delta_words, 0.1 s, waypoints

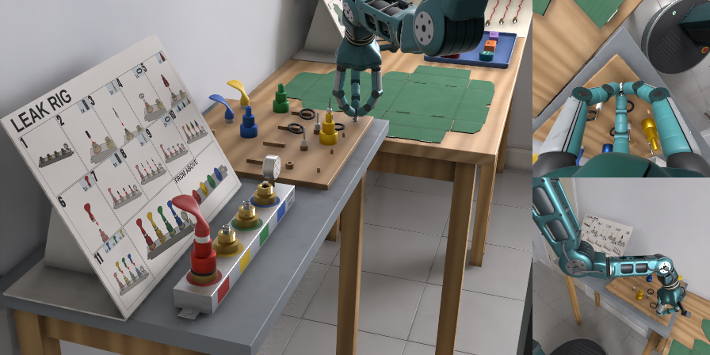R 182 576 1532, 0 100 0, -3 0 -100, 6, tips 0 -11 152, 10 6 152, -10 6 152. Base. Camera 605, 0 43 90, 100 0 0

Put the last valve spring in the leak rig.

R up 3 close 6t500506497i491494494m510494494 B501500500
